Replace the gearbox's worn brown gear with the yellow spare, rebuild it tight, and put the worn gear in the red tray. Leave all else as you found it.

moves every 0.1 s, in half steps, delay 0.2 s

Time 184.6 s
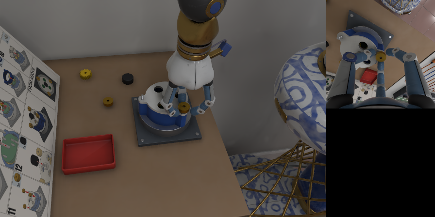C549 R515621353500600500502500400029t500478646i520511647m480512646e560492372

R498500500500616500500
R500500500500616500500
R500500500498616500500
R500500500500616502500
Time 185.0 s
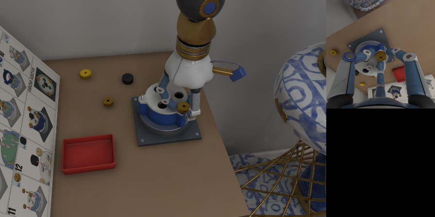C549 R515621353501600500423501436030t500477647i520511647m480512646e561491365

R500498500500616500500
R500498500500614500500
R500500500500616500500
R500500500500614500500
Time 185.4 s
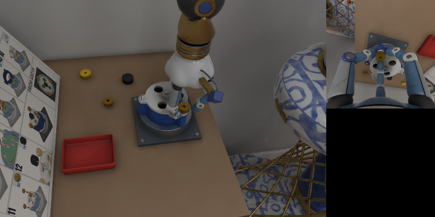C549 R515621353501600500400501509030t500477647i520511647m480512646e562491359

R500500500500614500500
R500500500500616500500
R502500500500614500500
R502500500500614500500e509508460
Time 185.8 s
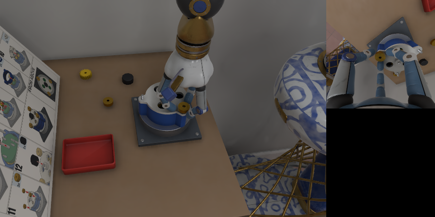C549 R515621354501600500446501584030t500477647i520511647m480512646e563492352

R500500500500614500500
R500500500500616500500
R500500502500616500500
R502500500500614500500
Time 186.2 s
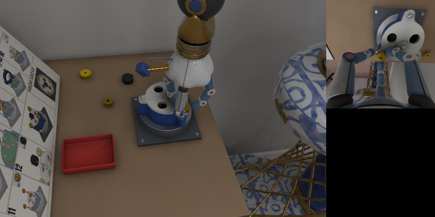C549 R515621354500600499542501591030t500477647i520511647m480512646e565494343

R500500500502616500500t500505500i495497499m504498500
R500500500502614498500
R500500500500588500500t500505500i495497500m504498500
R500500500500540500500i498499500m504498500
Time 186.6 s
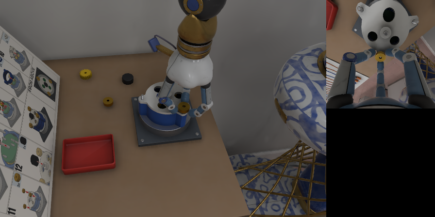C549 R515621354500600500597500524026t500479647i518510647m481511647e566497335

Rt500501500i499500500m501500500
R500500500500500500500t500505498i493497497m505496497
Rt500509496i488494494m510493494
R502500500500474500500t500511495i485493492m513491493
R502500500500426500500m513492493
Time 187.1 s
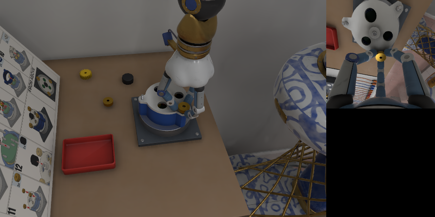C549 R515621354500600500600500495022t500481647i517509647m484510647e567498331

R502500500500394500500
R502498500500386500500m513494493
R502498500500384500500
R502500500500382500500
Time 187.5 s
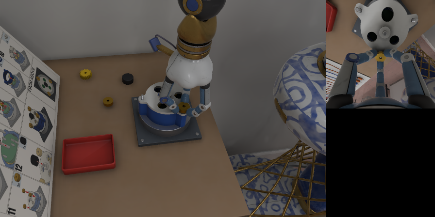C549 R515621354500600500591500542019t500482646i515508646m484508646e566496335

R502498500500382500500
R502498502500384500500
R500500502500384500500
R500500502500384500500
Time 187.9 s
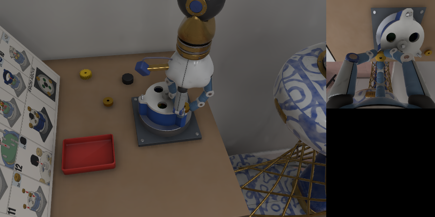C549 R515621354500600500524500597019t500482646i515508646m484508646e565494344

R500498502500384500500
R500498502500384500500
R500500502500384500500
R500500502500384500500
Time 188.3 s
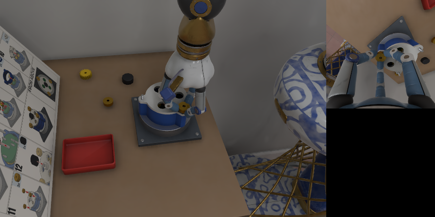C549 R515621353500600500440500580019t500482646i515508646m484508646e564492351

R500500502500384500500
R498500502500386500500
R498500502500386500500i487493493m513495494
R498500502500386500500
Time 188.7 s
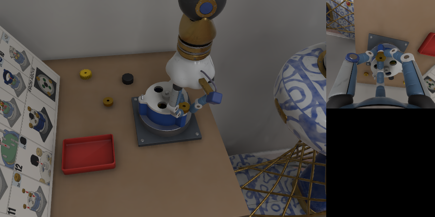C549 R515621353500600500400500503019t500482646i515508646m484508646e563491358

R498500502502384500500
R498500500502386500500
R498500500500386498500
R500500500500386498500
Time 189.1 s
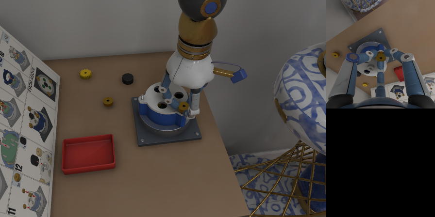C549 R515621353500600500435500424019t500483646i516508646m485509646e562491365

R500500500500386500500
R500500500500384500500
R500500500500384500500
R500500500500386500500
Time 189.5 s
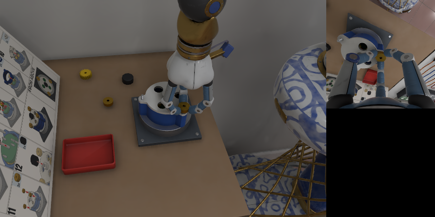C549 R515621353500600500507500400019t500483646i516508646m484509646e560492372

R502500500500386498500
R502502500502386498500
R502502500500386500500
R502500500500386500500
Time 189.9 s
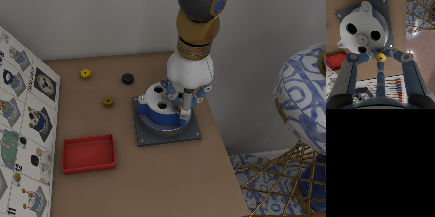C549 R515621353500600500588500452019t500483646i515507646m484509646e559494380

R502502500500408498500t500505498i493497497m507497497
R502502500500452498500t500500499i499500500m501500500
R502502500500510500500t500499500i501501500m499500500
R502502500500570500500t500499500i501501500m499501500
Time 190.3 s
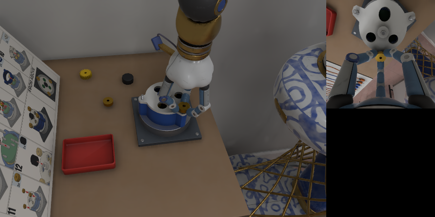C549 R515621353500600500595500531019t500482646i516507646m484509646e558497388

R502500500500606500500t500498500i501501500m498501500
R500498500500616502500t500497500i501502500m497501500
R500498500500616502500i502501500m497501500
R500498500500616500500t500498500m499501500
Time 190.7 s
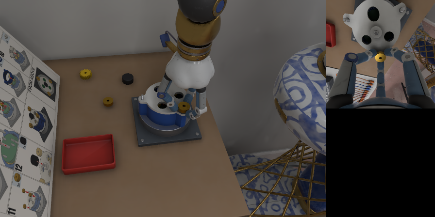C549 R515621353500600500600500502024t500480647i518508647m483510646e558495384

R500500500500616500500i502501500
R500500500500616502500i501502500
R500498500500614502500
R500498500500616500500m499500500
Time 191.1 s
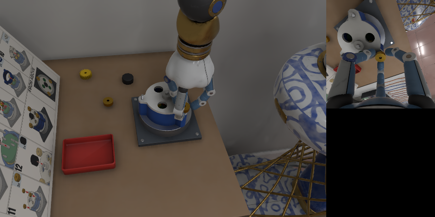C549 R515621353500600500555500416029t500477647i520510647m480512646e560493376

R500500500500616500500
R498500500500614500500
R500498500498616500500
R500498500498616500500
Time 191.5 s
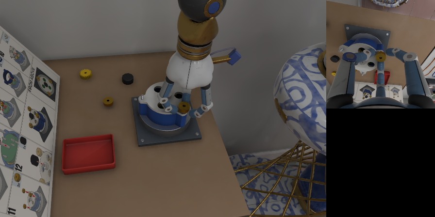C549 R515621353500600500479500402030t500477647i520511647m480512646e561492368

R500500500500614500500
R500500500500614500500
R500500500500616500500
R500498502500614500500
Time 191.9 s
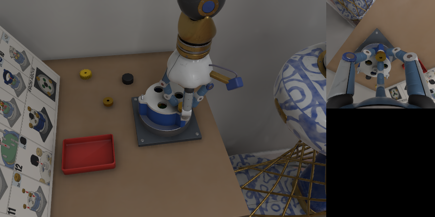C549 R515621353501600500406500465030t500477647i520511647m480512646e562491362

R500498500500616500500
R500500500500616500500
R500500500500614500500
R500500500500616500500
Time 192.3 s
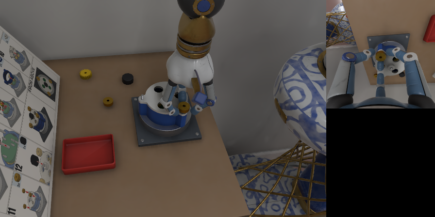C549 R515621354500600499414501552030t500477647i520511647m480512646e563491355

R502500500500616500500
R500500500500614500500
R500500500500614500500
R500500500500616500500
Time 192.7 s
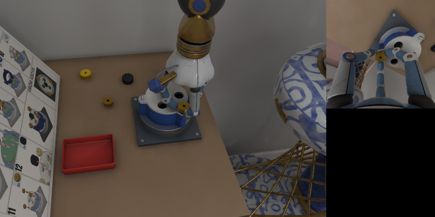C549 R515621354500600499488501599030t500477647i520511647m480512646e564492348

R502500500500616500500e506512454
R500500500500614498500
R500500500500616498500t500505500i496498500m504498500
R500500502502616500500
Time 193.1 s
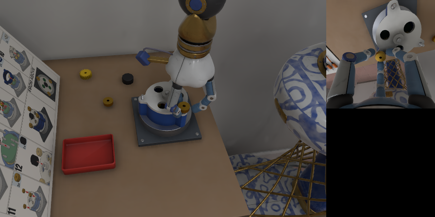C549 R515621354500600499561501579030t500477647i520511647m480512646e566494340

R502500500502588500500t500505500i496498500
R502500500500540500500t500505500i495497500m504498500
Rt500500499i499500500m504498500
R500500502500500500500t500502499i497499499m502499499
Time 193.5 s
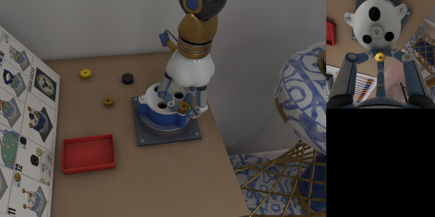C549 R515621354500600500600500499023t500481647i517510647m483510646e567498331

Rt500507497i492496496m507495496
R500500500500472500500t500510496i490494494m509494494
R500500500500426500500m509494495
R500500500500394500500i491493495
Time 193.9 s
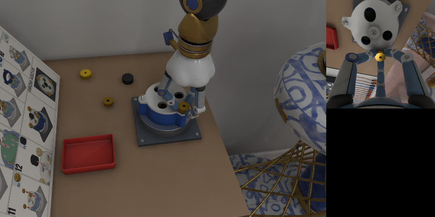C549 R515621354499600500600501495022t500481647i516509647m484510647e567498331

R500498500500386500500t500510496i490492495m511494495
R500498500500386500500t500511495i489491494m512494494
R500498500500386502500m513493494
R500498500500384502500
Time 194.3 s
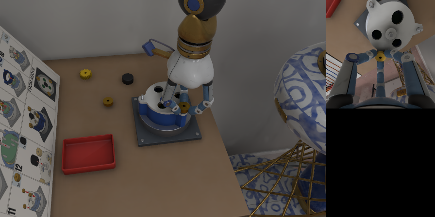C549 R515621354500600500579500562020t500482646i515510646m484509646e566495338

R500498500500386500500t500511495i488490493
R500498500500386500500
R500498500500386500500
R500498500500386500500
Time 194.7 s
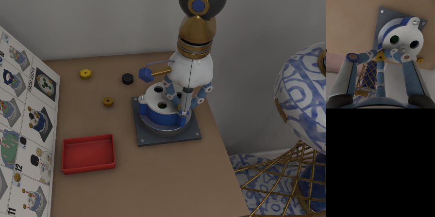C549 R515621354500600500502500600019t500482646i515509646m485509646e565493346

R500498500500384500500
R500498500500384500500
R500498500500386500500
R500498500500386500500
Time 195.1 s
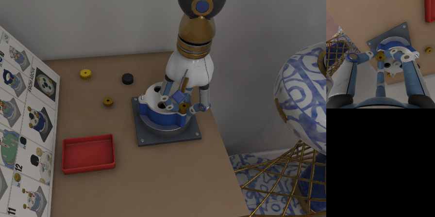C549 R515621354500600500423500564019t500482646i515509646m485509646e564491353

R500498500500384500500
R500498500502386500500i489490493
R500498502502386498500
R500498502500386498500
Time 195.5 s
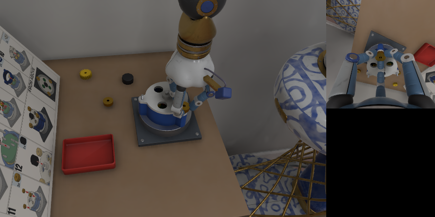C549 R515621353500600500400500492019t500482646i515509646m485509646e563491360

R500498502500386500500
R502498500500386500500
R500498500500386498500
R500500502500384498500
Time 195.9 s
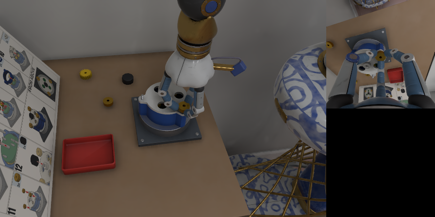C549 R515620353500600500454500411019t500482646i515509646m485510646e561491367

R500500502500386500500i489489493m511491493
R500498502500386500500
R500498502500384500500
R500500502500386500500
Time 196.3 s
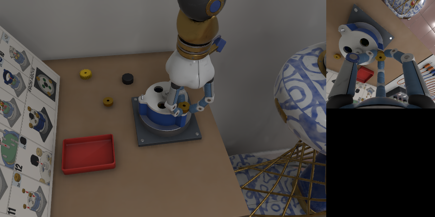C549 R515620353500600500539500408019t500482646i515509646m485510646e560492374

R502500500502386500500
R500500500502386500500
R500500502500386498500
R500500502500412498500
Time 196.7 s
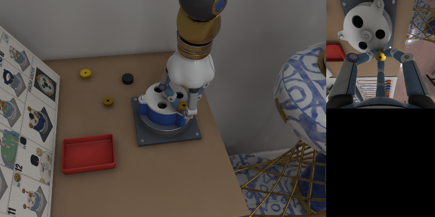C549 R515620353499600500596501473019t500482646i516508646m485509646e559494381

R500500500500458500500
hold
hold
R500492500
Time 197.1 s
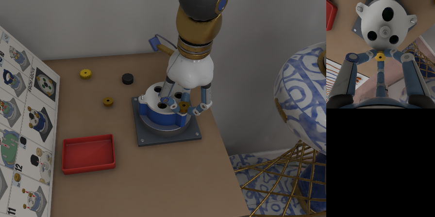C549 R515620353500600500594500533019t500482647i515508646m485509646e558496388

R502482500500504500500
R505474495500514500500m510491494
R512472488500528500500
R527486467500556500500
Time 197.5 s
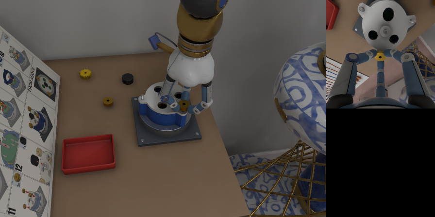C549 R515618353499600500594501534019t500482647i516508646m485509645e559495387

R542506450498582500500
R549526443498596500500
R549540445500600500500
R544552448500604500500
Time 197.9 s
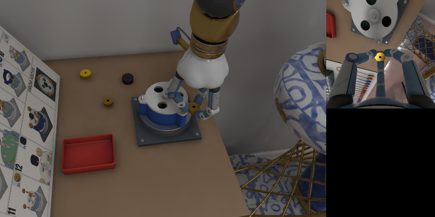C549 R521616346499600500600501493019t500482647i516508646m485509645e563491380

R539560455498604500500
R529566467498600500500
R519568478500590500500
R508552488500562502500i489491494m509491495
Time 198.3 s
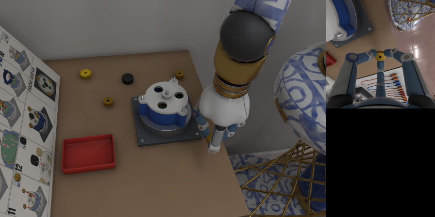C549 R531627335500600500565500424019t500482647i516508646m485509645e559493363

R504532497500534502500
R502522500500516500500
R500516500
R500508500
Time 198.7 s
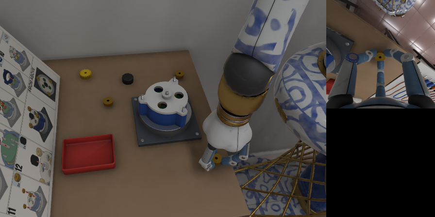C549 R534639332500600500521500402019t500482647i515508646m485509646e554499350

Rt500509496i492493496m507493496
Rt500503499i497498499m503498499
Rt500499500i501500500m499500500
Rt500499500i501501500m499501500
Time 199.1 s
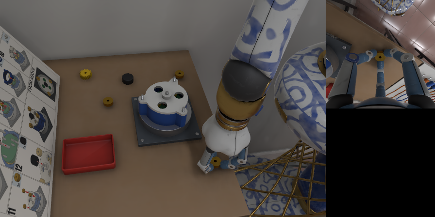C549 R534642332500600500519500402019t500481647i515508646m485508646e553501349

Rt500499500i502501500m498501500
Rt500498500m498501500
Rt500494500i505503500m495503500
hold
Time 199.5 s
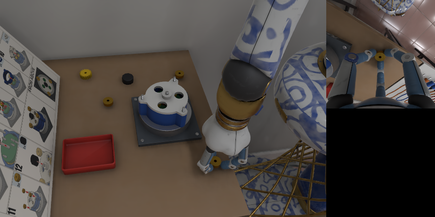C549 R534641332500600500519500402023t500479647i517509647m483510646e553501349

Rt500497499
Ri502502500
hold
hold
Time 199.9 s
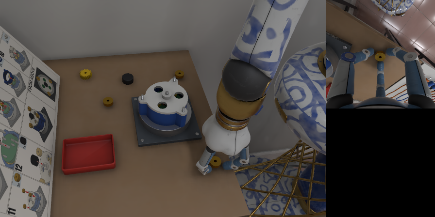C549 R534641332500600500519500402033t500474647i521512647m479512646e553501349

hold
R500474500m499500500
R500446500500504500500
R499420504500524500500
R494404509500546500500t500497500i503502500m497502500
